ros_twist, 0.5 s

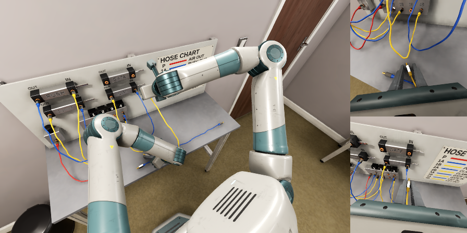R 638 -89 374, 71 -1 -71, -2 -100 0, 14. L 538 -15 19, 63 32 -71, 45 -89 0, 28. Base. Camera 111 124 868, 54 -38 -75, -52 -85 6

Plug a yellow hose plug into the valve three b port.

right_twist: {linear: {x: -0.001, y: 0.000, z: 0.000}, angular: {x: 0.00, y: 0.00, z: 0.00}}
right_gripper: {position: 0.000}
left_twist: {linear: {x: 0.000, y: 0.000, z: -0.001}, angular: {x: 0.00, y: 0.01, z: 0.00}}
left_gripper: {position: 0.000}
cmd_vel: {linear: {x: 0.000, y: 0.000}, angular: {z: 0.000}}
